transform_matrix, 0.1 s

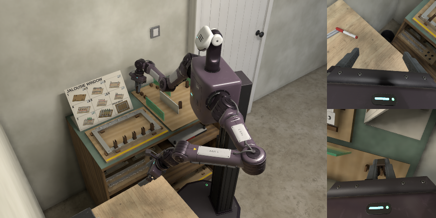R 344 -674 87, 20 17 -97, 65 -76 0, 15. L 473 271 266, 56 -32 -77, -50 -87 0, 110. Base. Camera 599 1207 1425, -18 -76 -63, -97 25 -2
right matrix: 0.737 0.646 0.199 0.344 0.625 -0.763 0.165 -0.674 0.259 0.002 -0.966 0.087; gripper: 0.015
left matrix: 0.664 -0.500 0.556 0.473 -0.383 -0.866 -0.321 0.271 0.643 0.000 -0.766 0.266; gripper: 0.110
base: 0.000 0.000 0.000

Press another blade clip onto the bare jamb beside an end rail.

right matrix: 0.830 0.511 0.222 0.357 0.494 -0.859 0.131 -0.627 0.258 0.001 -0.966 0.096; gripper: 0.000
left matrix: 0.664 -0.500 0.556 0.473 -0.382 -0.866 -0.323 0.272 0.643 0.002 -0.766 0.266
